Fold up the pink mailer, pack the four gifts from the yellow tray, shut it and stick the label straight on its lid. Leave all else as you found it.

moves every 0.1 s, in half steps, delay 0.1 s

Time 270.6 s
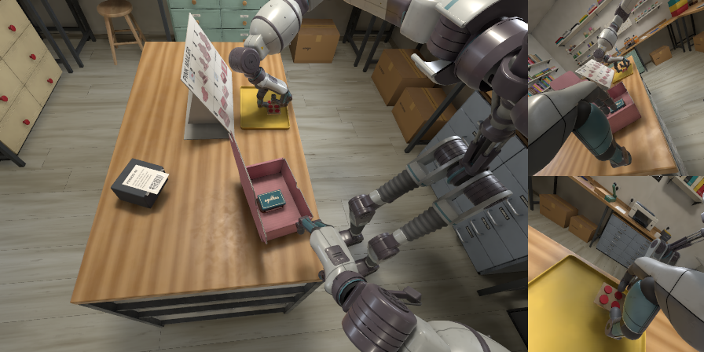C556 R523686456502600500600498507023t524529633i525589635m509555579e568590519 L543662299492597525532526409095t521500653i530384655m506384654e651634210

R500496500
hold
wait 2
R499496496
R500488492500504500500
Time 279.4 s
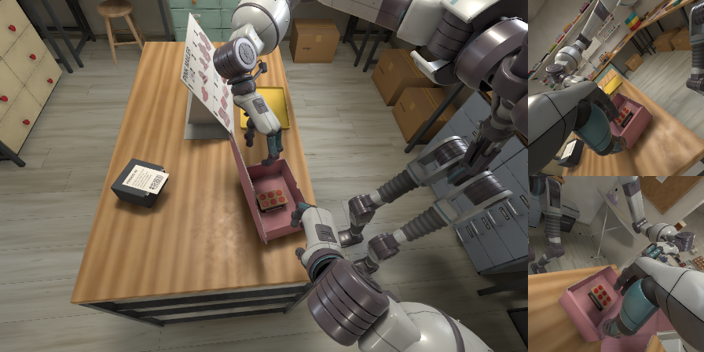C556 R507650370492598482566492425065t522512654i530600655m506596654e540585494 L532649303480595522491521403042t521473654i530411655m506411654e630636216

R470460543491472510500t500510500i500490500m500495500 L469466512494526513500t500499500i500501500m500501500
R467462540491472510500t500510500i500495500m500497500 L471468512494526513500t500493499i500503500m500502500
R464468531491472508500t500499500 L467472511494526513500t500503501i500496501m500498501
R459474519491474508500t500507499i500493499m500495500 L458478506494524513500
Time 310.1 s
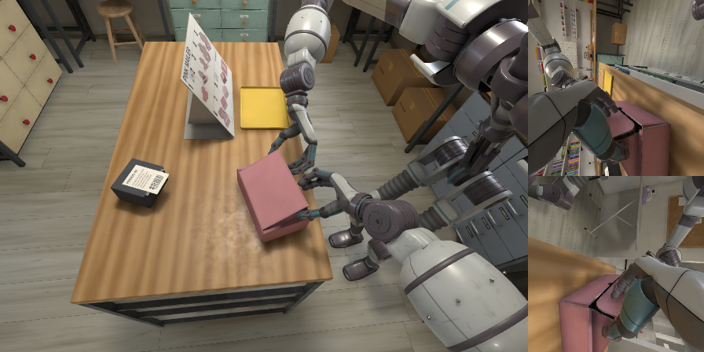C556 R529666371446561443574503433063t521506653i529575654m506603654e567591519 L541666337425566511483497401076t521491653i530394655m506394654e624604207

R506520502495500511500 L503514505e510534503
R506520500497500511500 L504516507e507532504
R503514497497500510500 L502510507t500492500e507526504
R503514497498500508500 L503510505500502500500e507524504
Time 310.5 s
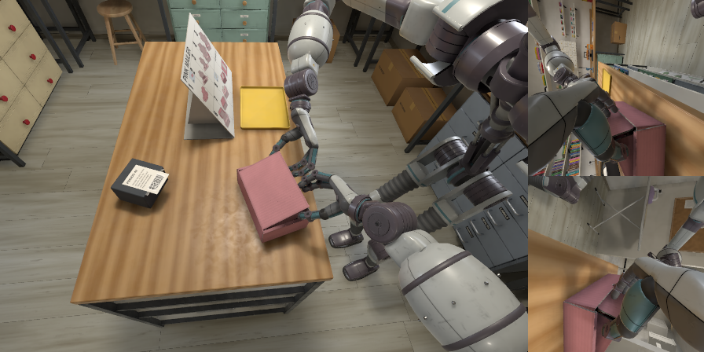C556 R530669371441555441574508433063t522506653i529574653m506603654e569593520 L542669338425565511484497401074t521489653i530394655m506394654e626610207

R502512499 Lt501492500
L501502504
hold
Lt501493500
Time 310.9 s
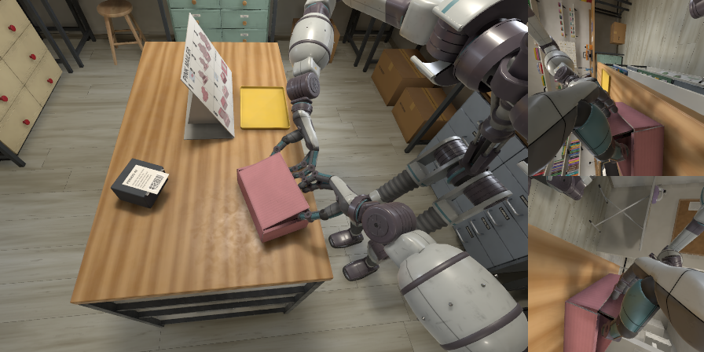C556 R530671371439552440574509433062t522506653i529573653m506603654e569593520 L542670338425565511484497401074t521489653i530394655m506394654e628613208

hold
R499502502 L502500501
R499502510 L506498493
R502502521499500498500 L512494487
R505498531496502493500t499506500 L520490483501500498500t501495501
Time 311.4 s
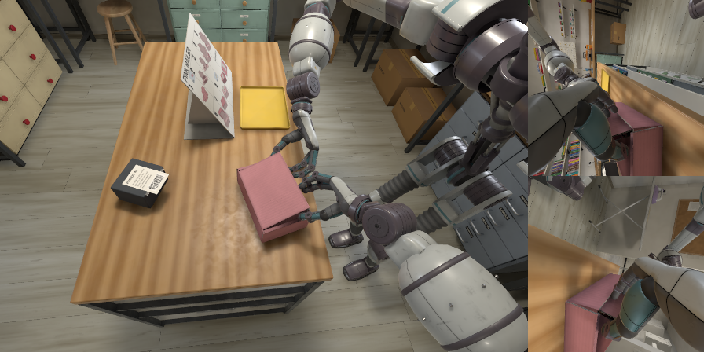C556 R530671371439552440574509433061t522507653i529574653m506603654e570593520 L542670337425565511483497401073t521488653i530394655m506394654e629613207

R511494534492502485500 L519482485500500492500t501498501
R519494529486502477500 L512468489500500485500t500505500e495448490
R523496521485502475500 L502462494499500481500t500506500
R515498513489502482500 L499474498500500485500t499506499
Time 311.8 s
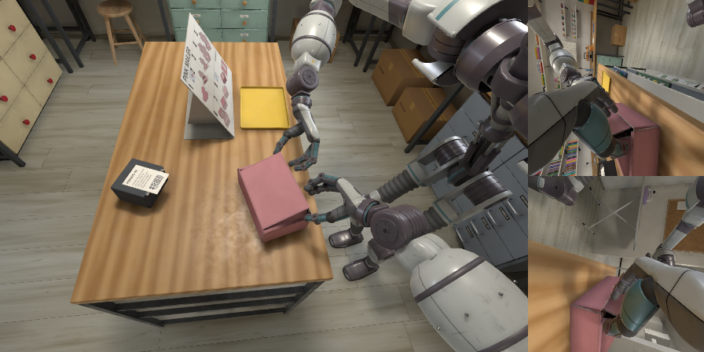C556 R533670377444555438573499432055t521513653i529573653m506603654e578595525 L546667334428568511483498401069t522484654i530394655m506394654e632607205

hold
L500500500
hold
hold
